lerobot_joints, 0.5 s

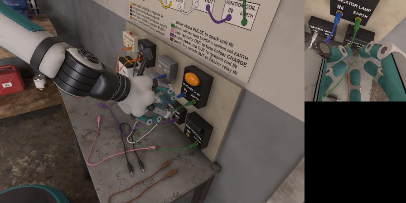R joints 54 15 107 72 33 31, 545 -450 234, 79 -20 -58, -53 -71 -47, 30, tips 0 -23 146, 22 -7 147, 13 18 146, -13 18 146, -21 -7 146. Torso joints 563. Base. Camera 216 -711 553, 59 55 -59, 71 -70 5
{"j1.pos": 54.3, "j2.pos": 14.7, "j3.pos": 107.0, "j4.pos": 71.9, "j5.pos": 33.3, "j6.pos": 30.6, "grip.pos": 19, "thumb_x.pos": 0.0, "thumb_y.pos": -23.2, "thumb_z.pos": 146.3, "index_x.pos": 21.9, "index_y.pos": -6.7, "index_z.pos": 146.8, "middle_x.pos": 13.2, "middle_y.pos": 18.3, "middle_z.pos": 146.4, "ring_x.pos": -13.4, "ring_y.pos": 18.1, "ring_z.pos": 146.5, "little_x.pos": -21.4, "little_y.pos": -7.1, "little_z.pos": 146.2, "t1.pos": 562.5, "forward.pos": 0.0, "left.pos": 0.0, "turn_left.pos": 0.0}

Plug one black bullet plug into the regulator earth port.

{"j1.pos": 50.3, "j2.pos": 6.9, "j3.pos": 119.5, "j4.pos": 82.0, "j5.pos": 14.2, "j6.pos": 36.1, "grip.pos": 19, "thumb_x.pos": 0.0, "thumb_y.pos": -23.3, "thumb_z.pos": 146.3, "index_x.pos": 22.3, "index_y.pos": -6.8, "index_z.pos": 146.9, "middle_x.pos": 13.2, "middle_y.pos": 18.7, "middle_z.pos": 146.1, "ring_x.pos": -13.5, "ring_y.pos": 18.3, "ring_z.pos": 146.4, "little_x.pos": -21.5, "little_y.pos": -7.2, "little_z.pos": 146.2, "t1.pos": 562.5, "forward.pos": 0.0, "left.pos": 0.0, "turn_left.pos": 0.0}
